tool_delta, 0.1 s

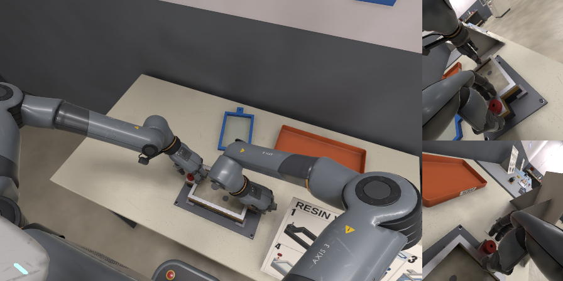R 121 756 259, 0 100 1, 96 0 -27, 46, tips 17 16 123, 26 78 125, 6 78 124, -13 40 66. L -97 756 356, 0 100 1, -91 -1 42, 46, tips 17 -15 123, 26 -78 125, 6 -78 124, -13 -40 66. Base. Camera 1699, -3 83 55, 100 3 0

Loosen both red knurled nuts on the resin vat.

R501500500500499538501t500500500i500501500m500500500r500500499 L502500499501501539501t500500500i500500500m500500500r500500499 B500500500
